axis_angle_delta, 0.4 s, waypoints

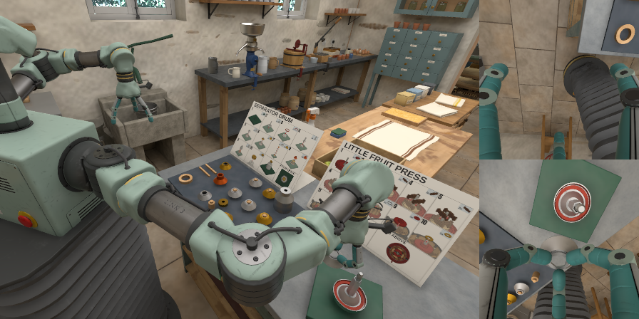R 137 -734 1029, 1 0 -100, -94 35 0, 22, tips 0 -20 132, 16 9 132, -16 9 132. L 496 90 1125, 0 0 -100, 0 -100 0, 142, tips 0 82 147, 71 -41 147, -71 -41 147. Base. Camera -293 -593 1550, 81 22 -55, 28 -96 4

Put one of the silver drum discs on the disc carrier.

right position: -1.8 -6.7 0.3; rotation: -0.19 0.01 -0.98 3.0; gripper: 0.8; thumb: 0.0 0.6 -0.4; index: -0.9 -0.5 -0.6; middle: 0.9 -0.5 -0.6
left position: 0.0 0.0 0.0; rotation: 0.29 -0.95 0.09 0.1
base: 0.0 0.0 0.0
